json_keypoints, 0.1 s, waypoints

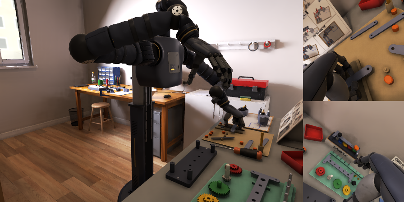R 448 -377 314, 0 0 -100, 100 0 0, 96, tips 15 -12 123, 21 106 124, 4 106 125, -13 107 122, -28 104 102. L 447 85 13, 3 1 -100, -100 -6 -3, 6, tips 18 -31 106, 18 -61 108, 7 -45 63, -10 -42 56, -22 -42 51. Base. Camera 646 -942 388, -57 79 -22, 81 59 0
{"right": {"points": [447.7, -376.7, 434.1, 389.7, -376.6, 314.1, 505.7, -376.6, 314.1], "thumb": [15.0, -12.0, 123.1], "index": [21.1, 105.7, 124.2], "middle": [4.0, 106.2, 125.3], "ring": [-12.5, 106.7, 121.6], "little": [-28.1, 104.4, 102.2]}, "left": {"points": [443.5, 84.1, 132.6, 434.1, 84.2, 12.2, 460.5, 85.9, 13.1], "thumb": [18.0, -31.4, 106.4], "index": [17.9, -60.9, 108.5], "middle": [6.6, -44.8, 63.0], "ring": [-10.1, -42.3, 56.3], "little": [-21.9, -41.6, 51.2]}, "base": [0.0, 0.0, 0.000]}

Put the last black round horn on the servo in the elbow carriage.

{"right": {"points": [447.5, -376.4, 434.2, 389.5, -376.4, 314.2, 505.5, -376.5, 314.2], "thumb": [14.9, -11.9, 123.1]}, "left": {"points": [451.3, 85.1, 131.4, 445.5, 84.2, 11.2, 465.4, 85.5, 11.9], "thumb": [18.4, -34.8, 104.2], "index": [19.0, -54.9, 105.7], "middle": [6.6, -44.3, 63.6], "ring": [-9.8, -42.1, 56.5], "little": [-21.5, -41.5, 51.1]}, "base": [0.0, 0.0, 0.001]}
